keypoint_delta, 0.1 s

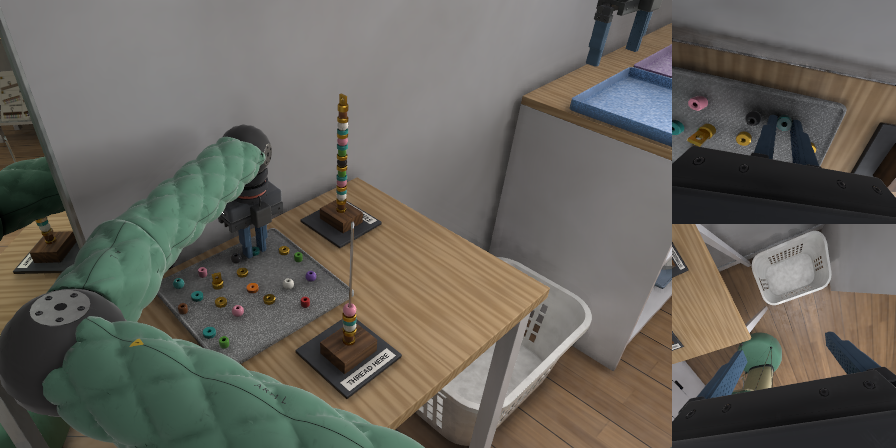R 481 349 972, 0 100 0, 80 0 60, 110. L -149 692 852, 0 100 -1, 77 0 64, 20. Base. Camera 712, 1 60 80, 100 -1 0

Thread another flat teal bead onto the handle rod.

R500500500 L500491499497500498504500504 B500500500
